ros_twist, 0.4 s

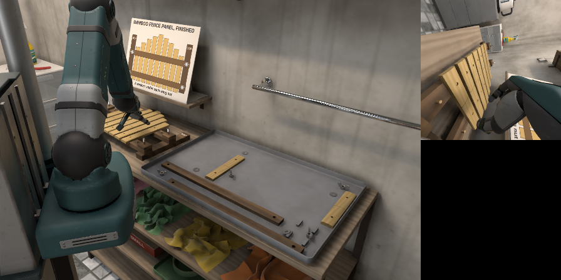R 217 573 119, 57 36 -74, -41 90 13, 27, tips 15 18 125, 15 76 126, 6 44 72. Base. Camera 164 -665 650, 23 86 -46, 97 -26 0

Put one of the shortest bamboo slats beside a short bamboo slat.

twist: {linear: {x: 0.018, y: -0.001, z: 0.002}, angular: {x: -0.01, y: 0.02, z: -0.04}}
gripper: {position: 0.025}
thumb: {thumb_x: 0.000, thumb_y: 0.008, thumb_z: 0.000}
index: {index_x: 0.000, index_y: -0.007, index_z: 0.000}
middle: {middle_x: 0.000, middle_y: -0.002, middle_z: 0.003}
cmd_vel: {linear: {x: 0.000, y: 0.000}, angular: {z: 0.000}}
